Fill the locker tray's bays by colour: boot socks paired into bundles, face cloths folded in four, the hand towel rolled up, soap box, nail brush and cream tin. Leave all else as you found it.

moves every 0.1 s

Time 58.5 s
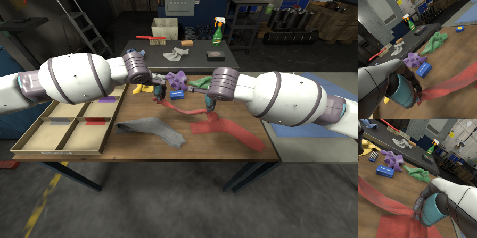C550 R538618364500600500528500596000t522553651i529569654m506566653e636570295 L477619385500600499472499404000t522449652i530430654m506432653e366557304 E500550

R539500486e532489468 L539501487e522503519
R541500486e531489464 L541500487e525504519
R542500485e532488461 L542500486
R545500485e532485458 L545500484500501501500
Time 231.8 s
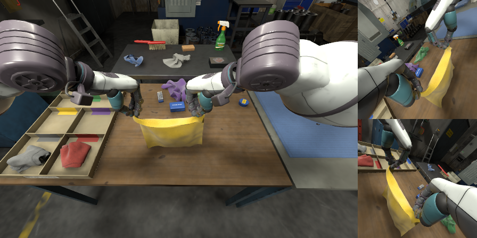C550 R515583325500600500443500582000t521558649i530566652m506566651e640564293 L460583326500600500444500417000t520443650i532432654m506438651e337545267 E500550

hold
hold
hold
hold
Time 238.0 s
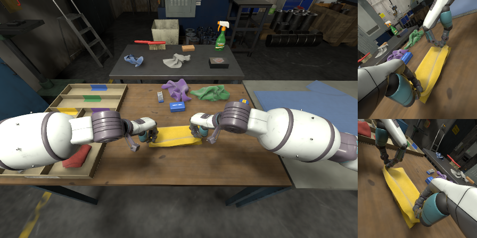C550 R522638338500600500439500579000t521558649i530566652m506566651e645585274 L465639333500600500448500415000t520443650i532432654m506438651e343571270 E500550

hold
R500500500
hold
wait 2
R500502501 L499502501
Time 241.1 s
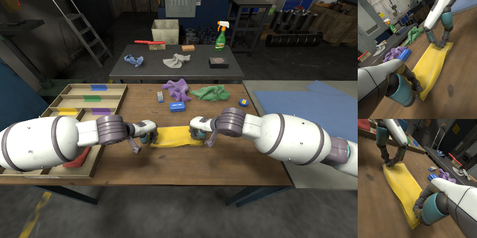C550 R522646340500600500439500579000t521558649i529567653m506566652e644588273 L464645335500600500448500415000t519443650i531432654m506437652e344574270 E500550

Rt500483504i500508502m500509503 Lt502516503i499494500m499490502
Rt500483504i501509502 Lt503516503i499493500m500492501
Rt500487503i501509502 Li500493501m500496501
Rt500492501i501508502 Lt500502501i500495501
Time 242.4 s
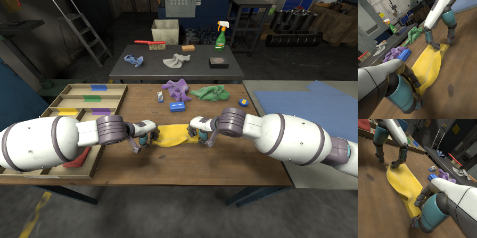C550 R522646340500600500439500579030t521535653i530586654m505585655e644588273 L464645335500600500448500415028t521465653i530415654m506419655e344574270 E500550

Rt500504499i501500500m501499499 Li500501501
Rt501511498i500495499m501497499 Li500502501
Rt501517496i500490497m500495498 Li500502500
Rt501516496i500490498m500495499 Li500502500
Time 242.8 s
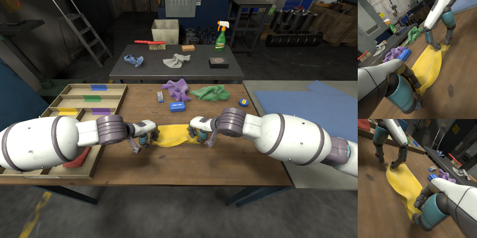C550 R522646340500600500439500579011t522548650i530579653m506580653e644588273 L465645335500600500448500415027t521465653i530417655m506419655e344574269 E500550

Rt501508498
Rt500501500i500498500 Li500502500
Rt500496502i500501501 Li500502499
Rt499494502i500502501m500500501 Li500502499
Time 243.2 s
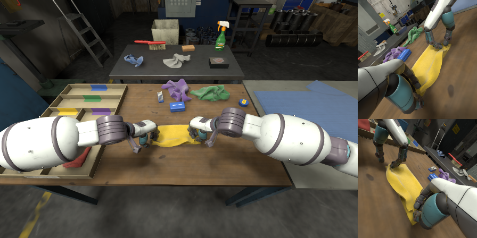C550 R522646340500600500439500579007t523550650i530576653m506578653e644588273 L464645335500600500448500415026t521465653i530418655m506419655e344574270 E500550

Rt499494502i500503501 Li500502499
R500500500t499494502 L500500500
R499496500i500504501m500501500 L500497500i500501500
R499490500t500497501 L499493500
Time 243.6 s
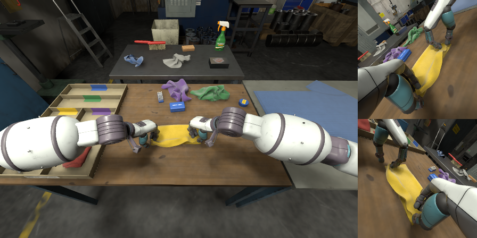C550 R522645340500600500439500579015t521544652i530579654m506579654e644588273 L464644335500600500448500415026t521465653i530419654m506419655e344573269 E500550

R499483501 L499488500
R500480501t500494501i500499501m500500501 L499483500
R500479500t500492501i500501501m500502501 L500481499i500499500
R500482499500499500500 L500482499t500501500
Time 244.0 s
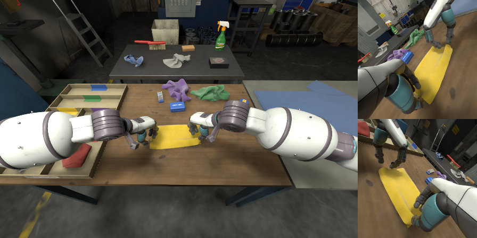C550 R522637340500600500439500579023t521537653i530580655m506580655e644586275 L464638335500600500448500415026t521465653i530419654m506419655e343571269 E500550

R500485499500496500500t500496500 L501484499500501500500
R499489500500492500500 L500485501500502500500t500502500i500498500m500498500
R500491502500487500500t500498500i500501500m500501500 L498487501500504500500t500501500
R501492503500483500500 L495487502500505500500t500502500i500498500m500498500
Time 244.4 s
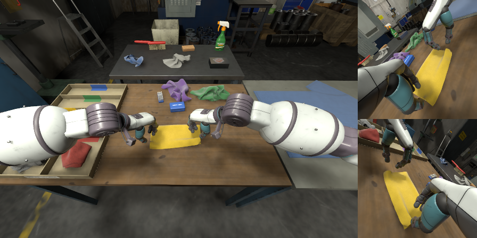C550 R521632340500600500429500570027t521534653i530582655m506582655e645582276 L464632335500600500444500417029t521467653i530417654m506417655e342568269 E500550

R502492504500482500500i500502500m500502500 L492487503500505500500
R502493504499482500500t500499500e503484505 L491487504499505500500i500498500m500498500
R503493506499482500500t500499500e502485506 L489489504499505500500
R504493508500481501500t500498500i500501500m500501500e501487506 L487489505500505500500t501502500i500498500m500498500
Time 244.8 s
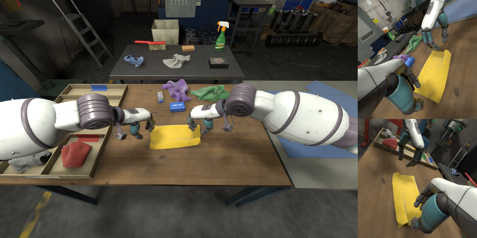C550 R522630342501600500413500550030t521533653i530583655m506583655e646577278 L460627337500600500439500421032t521468653i530415654m506415655e340564267 E500550

R505495508500481501500 L484491505500505500500
R506494509500482500500i500501500m500501500 L482489506500505500500t500502500i500498500m500499500
R506495510499482500500t500499500i500501500m500501500 L480489507500505500500m500499500
R506497511499482500500t500499500i500501500m500501500 L479491508500505500500t500502500i500498500m500498500
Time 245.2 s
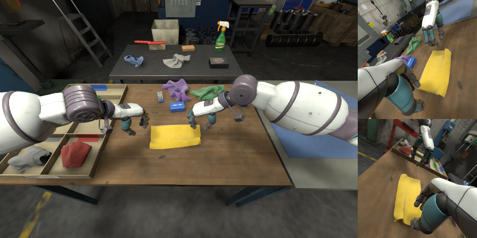C550 R525627346500600500403500525032t521532653i530584655m506585655e646574281 L452623339500600500433500426036t521470653i530413654m506414655e337559262 E500550

R506498512500482500500t500498500i500502500m500501500 L477492510499504500500
R506499512500483500500m500501500 L478492510499504500500t500502500
R505499510500486500500 L482494508500503500500m500499500
R504499507499491500500 L487498504500503500500e496492494
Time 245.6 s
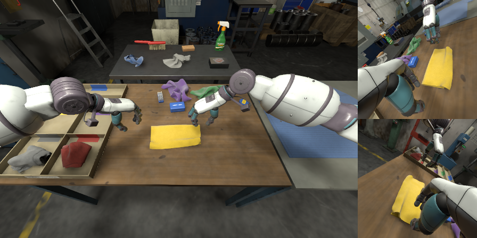C550 R527627350499600501400499504035t521530653i530586655m506586655e643574284 L445620342500600500429500429039t521472653i530412654m506412655e334555257 E500550

R502500503500495499500e497498505 L493500502
hold
hold
R500502499
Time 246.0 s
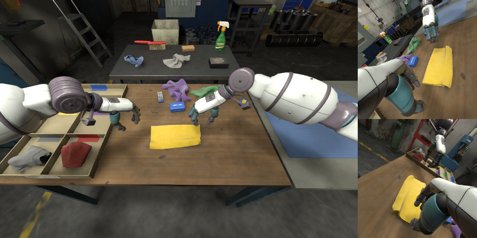C550 R527627350500600501400500501035t521530653i530586655m506586655e642573286 L443620343500600500429500430040t521472653i530412654m506412655e334553257 E500550

hold
hold
R497505500
R494510500
R489517499
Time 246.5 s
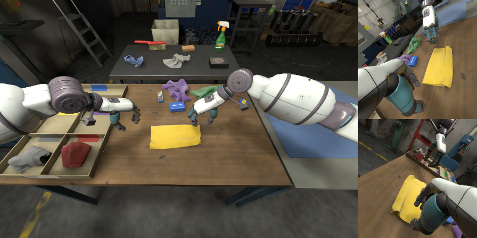C550 R526629351500600500400500501035t521530653i530586655m506586655e642575286 L443620343500600500429500430040t521472653i530412654m506412655e334553257 E500550

R487520498
R489521497
R494519498500500500500
R498518499
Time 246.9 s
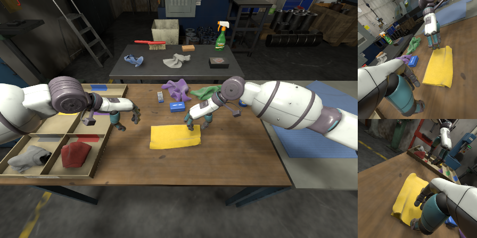C550 R522637350500600500400500501035t521530653i530586655m506586655e639579287 L443620343500600500429500430040t521472653i530412654m506412655e334553257 E500550

R500518500
R501517500
R501516499e500503499
R500512499
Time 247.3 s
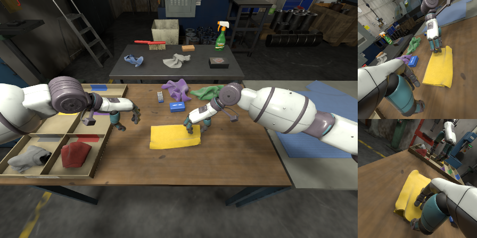C550 R522644349500600500400500501035t521530653i530586655m506586655e638581286 L443620343500600500429500430040t521472653i530412654m506412655e334553257 E500550

R500508499
hold
R500502500
hold
hold
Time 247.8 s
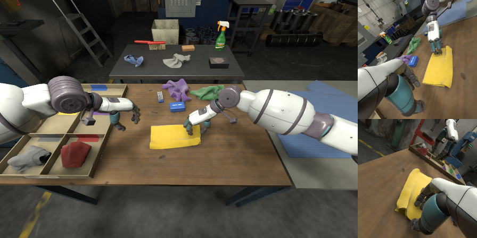C550 R522646349500600500400500501035t521530653i530586655m506586655e638582286 L443620343500600500429500430040t521472653i530412654m506412655e334553257 E500550

Rm500501500
R500501500
R500502500m500501499
R500503500i500500499
R500503500m500501500
R500503500
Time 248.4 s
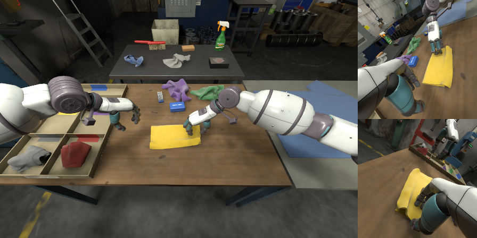C550 R522646349500600500400500501035t521530653i530586654m506586654e638582286 L443620343500600500429500430040t521472653i530412654m506412655e334553257 E500550

Ri499500500
R500503500
hold
Ri500500501
R501503500i500501501m500502501
R501504500t501500500
hold
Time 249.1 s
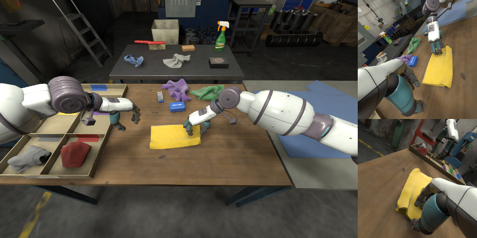C550 R522647349499600500400499501035t521530653i529586655m506586654e638582286 L443620343500600500429500430040t521472653i530412654m506412655e334553257 E500550

Rt501502500i500498500m500498501
R500503500t501507499i500496499m500499500
Rt501513497i500492498m500497499
R501504500t501516497i500490498m500496499
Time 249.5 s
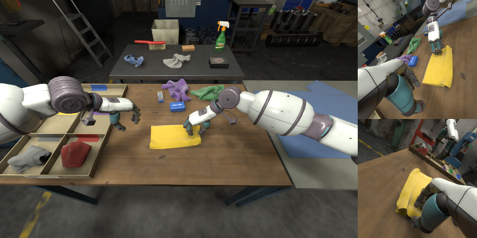C550 R522647349499600500400499501022t522539652i529581653m506584653e638582286 L443620343500600500429500430040t521472653i530412654m506412655e334553257 E500550

Rt501519495i500487497m500494499
R501503500t501517495i500488497m500493499
Rt501510497
R501503500t500503499i500495499m500497500
R501504500t500499500i500497500m500499500
Rt499496502i500499501m500499501
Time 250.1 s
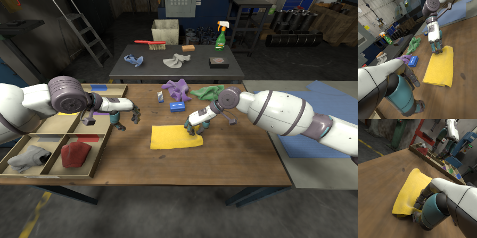C550 R522647349500600501400500501008t523548650i530575653m506578653e638582286 L443620343500600500429500430040t521472653i530412654m506412655e334553257 E500550

hold
hold
Rt501506499i500495499m500497500
R501504500t501508497i500494498m500496499
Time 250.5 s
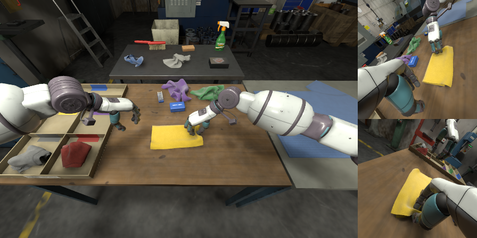C550 R522647349499600501400499501008t522547651i530574653m506577654e638582286 L443620343500600500429500430040t521472653i530412654m506412655e334553257 E500550

Rt501515495i500489497m500494498
Rt502518494i500487496m500493498
Rt502519493i500486495m501493498
Rt502520492i500485495m501493498
R502504500t502520492m500493498
hold
Rt502521491i499485494m500493497
Ri499484494
Rm501493497
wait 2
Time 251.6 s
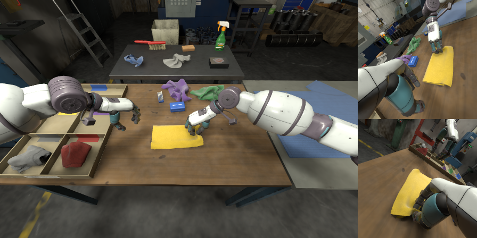C550 R522647349499600500400499501003t523549651i530572654m506573653e638582286 L443620343500600500429500430040t521472653i530412654m506412655e334553257 E500550

R500498501
R500495501499500498500
R498491501499500496500t502522492
R496487501500500495500
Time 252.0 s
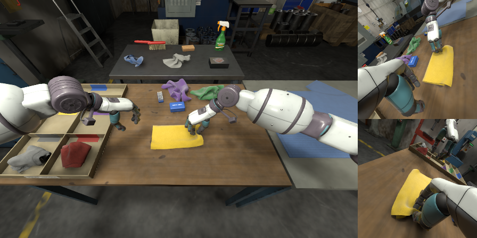C550 R522645349502600499400502501003t523549651i530572654m506572653e637581287 L443620343500600500429500430040t521472653i530412654m506412655e334553257 E500550

R494484501500500495500m500493498
R493484501500500495500t502522491i499483494
R492485500500500494500
R490487500500500493500t502523490i499482493m500492497 L500500500
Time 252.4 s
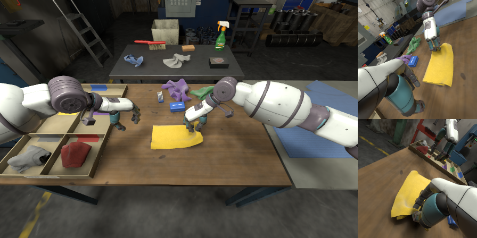C550 R519639350509600500400509501002t522549652i530572654m506571653e634579292 L443620343500600500429500430040t521472653i530412654m506412655e334553257 E500550

R488488499500499493500
R486489499500499493500
R485489499500499493500
R485490499500500493500t502524490
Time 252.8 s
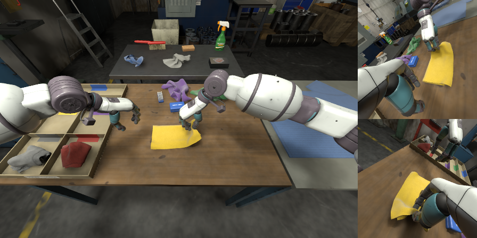C550 R515634349519598500402519500002t522548652i530572654m506570653e629576299 L443620343500600500429500430040t521472653i530412654m506412655e334553257 E500550

R486492499500500495500i499482493e485492517
R489494499500499496500
R494496500
hold
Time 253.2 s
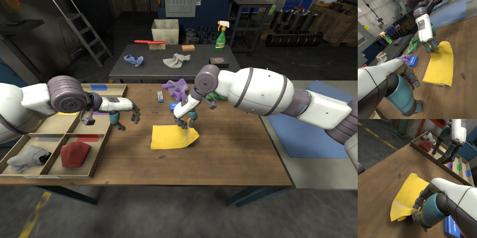C550 R510631349525597500403525499002t522548652i530571654m506570653e624574305 L443620343500600500429500430040t521472653i530412654m506412655e334553257 E500550

hold
hold
hold
R496498500500501497500 L495498500
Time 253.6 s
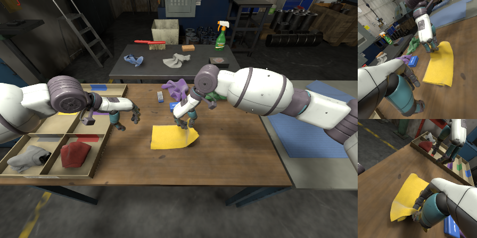C550 R510631349524597500403524499002t522548652i530571654m506570653e624574305 L443620343500600500429500430040t521472653i530412654m506412655e334553257 E500550

R492495500500502494500 L490496500
R486492499500503490500 L482493501
R482491498499504487500 L476493502
R479491499499504486500 L472492502
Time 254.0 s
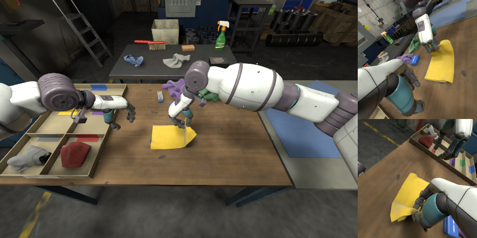C550 R507629349533594499406534502002t522548652i530571654m506570653e615571312 L438618343500600500429500430040t521472653i530412654m506412655e332550252 E500550

R478493499499504486500 L472492501
R480496499500503486500 L472491501
R482499498500503485500 L472491501
R482501498499503485500 L472491501
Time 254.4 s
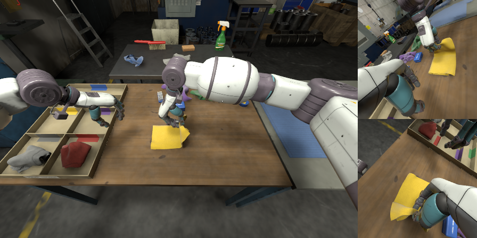C550 R499626348553584495416554507002t522548652i530571654m506570653e600567321 L426614344500600500429500430040t521472653i530412654m506412655e329547244 E500550

R481502498498503485500t503525490 L471492502
R480503499499503486500e456491517 L470492502
R479504499499503486500e455492515 L470492502
R480505499499503486500e455494513 L471490501
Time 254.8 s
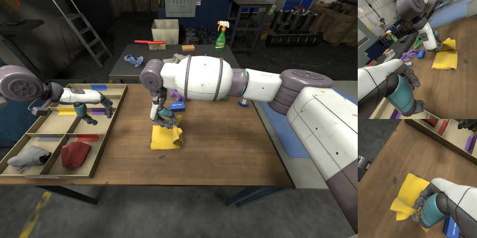C550 R492627348569572491429569509002t522548652i530570654m506569653e583564328 L414611344500600500429500430040t521472653i530412654m506412655e328544237 E500550

R481506499498502486500m500494498e455495511 L473490500500501500500
R482507500498501487500e457489510 L474491501500505500500
R483507500499500488500e459483509 L475492502500510500500
R483509501499500490500i499483493e462488507 L476494502500513500500
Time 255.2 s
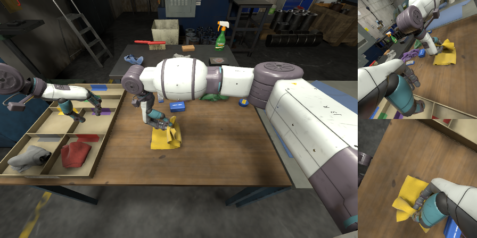C550 R485629347581558487443582509001t522548652i530570654m506569653e565560333 L403607345500600500424500435040t521472653i530412654m506412655e327542232 E500550

R484511500499500490500e463496504 L477494502500514500500
R484512500499500490500e462495502 L479495503499514500500
R485511500499500491500e462489502 L481495504499514500500
R488510500499500493500e469492500 L484497502500512500500
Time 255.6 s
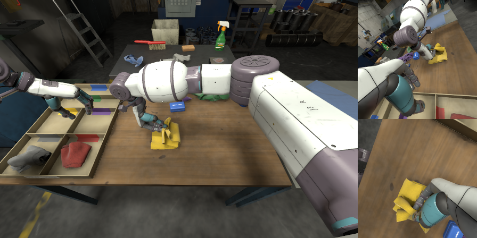C550 R479633347588546486455589507001t522548652i530570654m506569653e550557334 L394604346500600500413500451040t521472653i530412654m506412655e327542233 E500550

R492510500499500494500 L489499500500509500500
R496505500 L494498500
hold
R500500500
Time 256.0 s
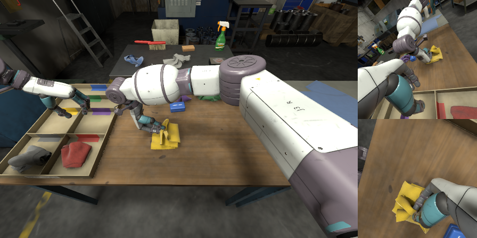C550 R477636347590540485460592506001t522548652i530570654m506568653e544558334 L391604346501600500409501459040t521472653i530412654m506412655e327542234 E500550

hold
hold
hold
hold
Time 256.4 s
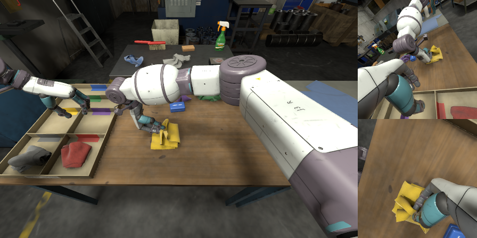C550 R477636347590541486460591506001t522548652i530570654m506568653e544558334 L391604346500600500409500458040t521472653i530412654m506412655e327542234 E500550

R499501500500499501500
R497503499501498502500
R494505499501497503500
R492506499501497504500
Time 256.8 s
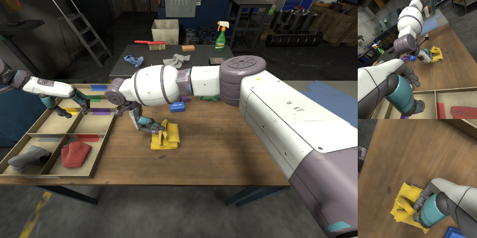C550 R475637347589544489457590506001t522548652i530570654m506568653e544558334 L391604346500600500409500458040t521472653i530412654m506412655e327542234 E500550

R492506499500497505500
R493506499500497505500
R495505500500497504500
R496504500501497503500m501494497
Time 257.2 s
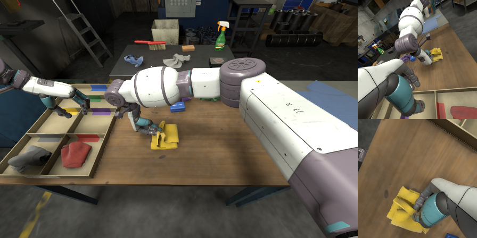C550 R473640347587549492451587504001t522548652i530570654m506569653e544560334 L391604346500600500409500458040t521472653i530412654m506412655e327542234 E500550

R498502500
hold
hold
R500499500
R501498499t502519493i500487496m500497499
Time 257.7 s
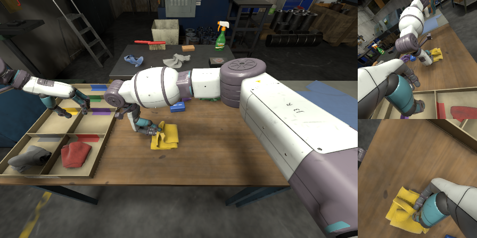C550 R472640347586550494450587504001t522548652i530570654m506568653e544560334 L391604346500600500409500458040t521472653i530412654m506412655e327542234 E500550

R502496499t500503498i500498499m500503500
R503495500t499497500i500502500m500504501
R503494500t499492500i500506500m500507501
R503495500t500494501i500504500m499504501
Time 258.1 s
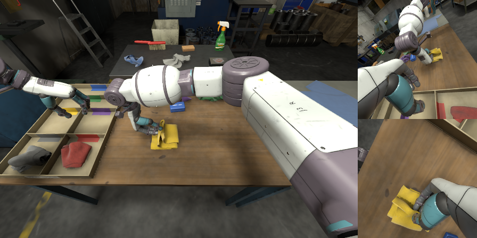C550 R473638347586550494450587504012t521542653i530574654m506575654e546559334 L391604346500600500409500458040t521472653i530412654m506412655e327542234 E500550

R502496500t500493501i500505501m499505501
R502497500t500493500i500506500m500506500
Rt500492500i500508500m500508500
hold
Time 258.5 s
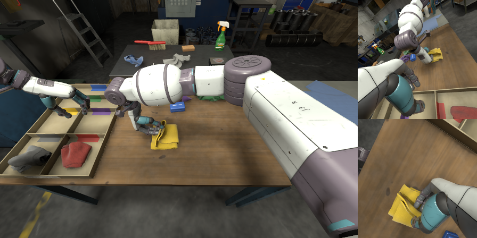C550 R474637347586550494450587504028t521534653i530582654m506582654e547558334 L391604346500600500409500458040t521472653i530412654m506412655e327542234 E500550

hold
hold
hold
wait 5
R498500500
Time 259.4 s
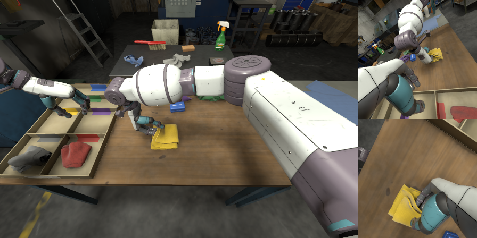C550 R474637347586550494450587504032t521532653i530584655m506584654e547558334 L391604346500600500409500458040t521472653i530412654m506412655e327542234 E500550

R495500500
R492500499
R490499499
R489499500
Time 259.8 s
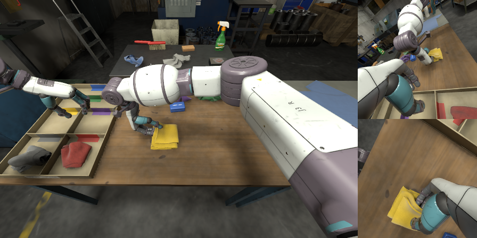C550 R471637347586550494450587504032t521532653i530584655m505584654e544559334 L391604346500600500409500458040t521472653i530412654m506412655e327542234 E500550

R489499501
R489499500
R488498500e490506498
R486497500e489512497
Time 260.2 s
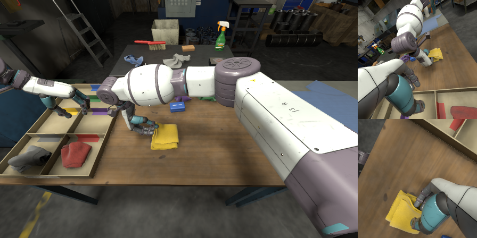C550 R467636347586550494450587504032t521532653i530584655m505584654e539559333 L391604346500600500409500458040t521472653i530412654m506412655e327542234 E500550

R485497499e488510497
R486494500500500500500
R488493500
R491491501500500502500
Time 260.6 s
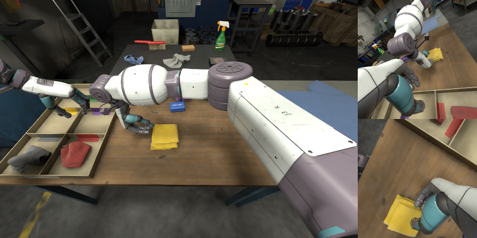C550 R461634347586550493450587504032t521532653i530584655m505584654e535561332 L391604346500600500409500458040t521472653i530412654m506412655e327542234 E500550

R495489501500501504500
R500486503501502509500
R503485502502503514500e532488506
R506481502502504516500e541486506
